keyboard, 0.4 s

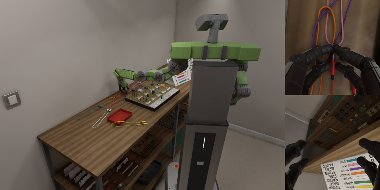R 604 798 1727, -5 82 57, -100 0 -8, 90, tips 18 -53 147, 18 53 147, -18 53 146, -18 -53 147. L -175 899 1791, 19 92 33, 87 0 -50, 0, tips 18 6 146, 18 -7 146, -18 -10 146, -18 12 146. Base. Camera 921, 0 47 89, 100 0 0

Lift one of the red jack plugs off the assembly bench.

L> w2
